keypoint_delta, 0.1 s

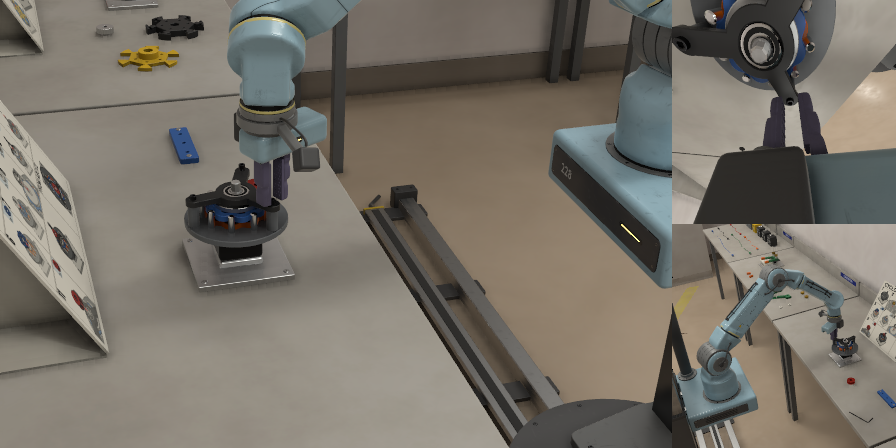R -66 627 1172, 0 100 0, 73 0 69, 15. Base. Camera 743, 1 49 87, 100 -2 0

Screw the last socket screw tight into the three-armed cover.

R501500499509500494491500507 B500500500
